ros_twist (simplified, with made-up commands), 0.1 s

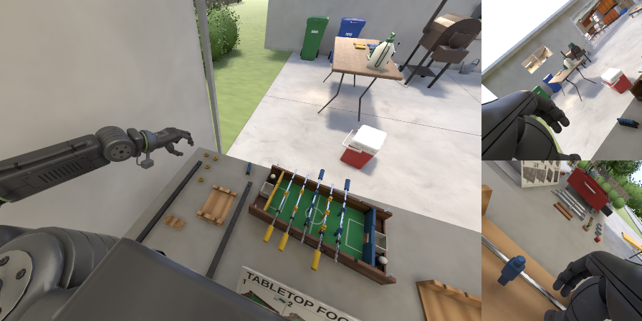R 195 -728 71, 0 0 -100, -1 -100 0, 24, tips 13 21 104, 20 58 105, 5 58 105, -8 34 56, -18 32 50. L 432 357 291, 38 -14 -91, -86 32 -41, 35, tips 13 -16 104, 20 -63 106, 5 -63 105, -8 -33 56, -18 -33 50. Base. Camera 124 28 682, 62 24 -75, 36 -93 0

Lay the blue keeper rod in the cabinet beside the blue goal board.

right_twist: {linear: {x: 0.001, y: 0.006, z: -0.006}, angular: {x: 0.00, y: 0.00, z: 0.00}}
right_gripper: {position: 0.024}
right_thumb: {thumb_x: 0.000, thumb_y: 0.000, thumb_z: 0.000}
right_index: {index_x: 0.000, index_y: 0.000, index_z: 0.000}
right_middle: {middle_x: 0.000, middle_y: 0.000, middle_z: 0.000}
right_ring: {ring_x: 0.000, ring_y: 0.000, ring_z: 0.000}
right_little: {little_x: 0.000, little_y: 0.000, little_z: 0.000}
left_twist: {linear: {x: 0.000, y: 0.000, z: 0.000}, angular: {x: 0.00, y: 0.00, z: 0.00}}
left_gripper: {position: 0.035}
left_thumb: {thumb_x: 0.000, thumb_y: 0.000, thumb_z: 0.000}
left_index: {index_x: 0.000, index_y: 0.000, index_z: 0.000}
left_middle: {middle_x: 0.000, middle_y: 0.000, middle_z: 0.000}
left_ring: {ring_x: 0.000, ring_y: 0.000, ring_z: 0.000}
left_little: {little_x: 0.000, little_y: 0.000, little_z: 0.000}
cmd_vel: {linear: {x: 0.000, y: 0.000}, angular: {z: 0.00}}
